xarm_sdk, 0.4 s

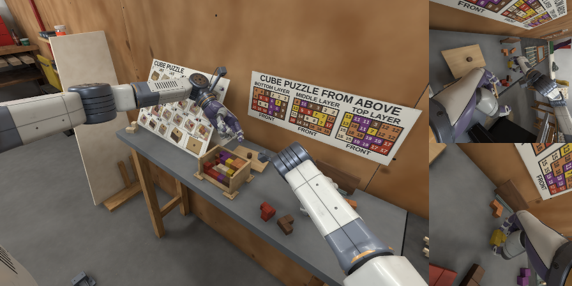R 664 -184 21, -6 -25 -97, 98 -21 0, 23, tips 15 20 124, 15 71 125, 7 44 73, -10 40 65, -21 39 58. L 634 79 165, -67 -74 -9, -60 46 66, 35, tips 15 -12 125, 15 -82 126, 6 -44 74, -10 -40 66, -21 -39 59. Camera 198 -224 516, 62 53 -59, 65 -76 0
right.set_servo_cartesian([664.3, -184.0, 20.9, -179.8, 15.1, 78.1])
right.set_gripper_position(200)
right.move_thumb(15.1, 20.0, 124.3)
right.move_index(15.3, 71.0, 125.4)
right.move_middle(6.5, 44.0, 72.9)
right.move_ring(-9.9, 39.9, 64.6)
right.move_little(-21.1, 38.9, 58.3)
left.set_servo_cartesian([633.9, 79.5, 165.5, 98.2, -48.1, -48.2])
left.set_gripper_position(313)
left.move_thumb(15.0, -12.2, 124.6)
left.move_index(14.6, -81.6, 125.7)
left.move_middle(6.1, -43.7, 74.0)
left.move_ring(-9.9, -40.2, 65.8)
left.move_little(-21.0, -39.4, 59.4)

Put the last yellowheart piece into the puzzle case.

right.set_servo_cartesian([660.0, -173.5, 58.1, -181.5, 12.0, 79.2])
right.set_gripper_position(61)
right.move_thumb(16.1, 28.4, 123.6)
right.move_index(16.0, 63.7, 124.7)
right.move_middle(6.5, 44.1, 68.7)
right.move_ring(-9.9, 39.8, 60.4)
right.move_little(-20.9, 39.9, 54.4)
left.set_servo_cartesian([633.8, 79.5, 165.5, 98.2, -48.1, -48.2])
left.set_gripper_position(312)
left.move_thumb(15.0, -12.3, 124.6)
left.move_middle(6.1, -43.7, 74.2)
left.move_ring(-10.0, -40.3, 65.9)
